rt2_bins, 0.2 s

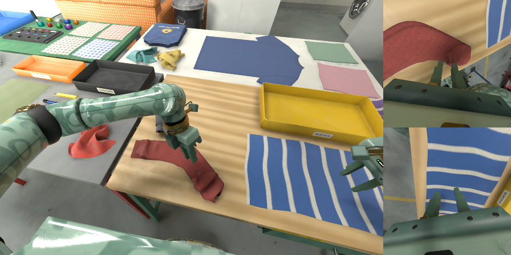R 353 -375 981, 0 0 -100, 95 31 0, 33. L 371 59 936, -22 -32 -92, -53 -76 38, 20. Base. Head 10 52. Camera 127 13 1405, 61 11 -79, 17 -99 0

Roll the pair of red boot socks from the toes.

0 128 128 128 128 128 128 179 123 120 127 151 114 127 208 128 128 128 128 128
